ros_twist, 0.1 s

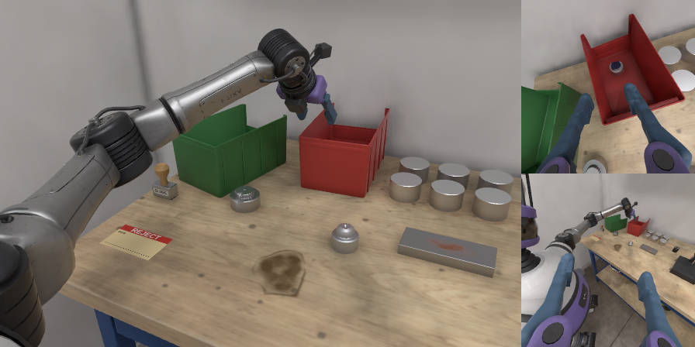R 307 -121 422, 1 93 -36, 96 -11 -26, 100. L 566 738 168, 50 48 -72, 69 -72 -1, 50. Camera 214 -93 492, 23 86 -46, 96 -28 -4

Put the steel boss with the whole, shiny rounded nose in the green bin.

right_twist: {linear: {x: 0.000, y: 0.000, z: 0.000}, angular: {x: 0.00, y: 0.00, z: 0.00}}
right_gripper: {position: 0.100}
left_twist: {linear: {x: -0.044, y: -0.235, z: -0.038}, angular: {x: -0.08, y: 0.06, z: -0.25}}
left_gripper: {position: 0.050}
